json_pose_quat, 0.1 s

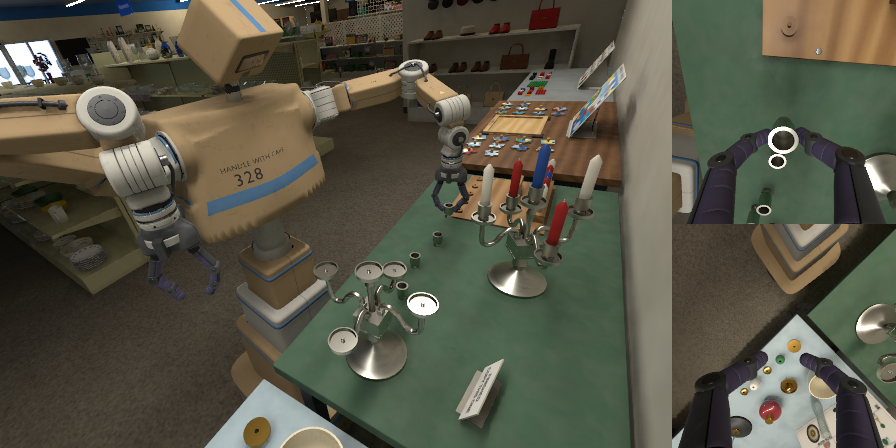R 288 -325 262, 0 0 -100, 62 78 0, 36, tips 0 -27 146, 0 26 146. L 389 439 88, 1 1 -100, 96 28 1, 23, tips 0 20 146, 0 -20 146. Base. Camera 803 -426 637, -63 57 -53, 72 69 -12
{"right": {"position": [0.288, -0.325, 0.262], "rotation": [0.001, 0.330, 0.944, 0.002], "gripper": 0.036, "thumb": [0.000, -0.027, 0.146], "index": [0.000, 0.026, 0.146]}, "left": {"position": [0.389, 0.439, 0.088], "rotation": [0.002, 0.602, 0.799, 0.005], "gripper": 0.023, "thumb": [0.000, 0.020, 0.146], "index": [0.000, -0.020, 0.146]}, "base": [0.000, 0.000, 0.000]}

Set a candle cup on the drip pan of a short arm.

{"right": {"index": [0.000, 0.027, 0.146]}, "left": {"position": [0.387, 0.414, 0.110], "rotation": [0.001, 0.537, 0.843, 0.004], "gripper": 0.008, "thumb": [0.000, 0.003, 0.138], "index": [0.000, 0.005, 0.135]}}
